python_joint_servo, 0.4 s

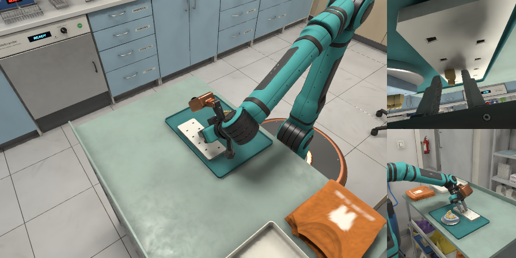R joints 0 -7 121 -45 79 113, 530 -156 39, -11 -70 -71, 99 -14 -1, 32. Camera 1004 286 732, -47 -50 -72, -72 69 -1
arm.servo_j([0.000, -0.120, 2.120, -0.793, 1.373, 1.970])
arm.gripper.move(0.032)

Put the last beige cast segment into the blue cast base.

arm.servo_j([-0.002, -0.120, 2.124, -0.800, 1.370, 1.980])
arm.gripper.move(0.000)
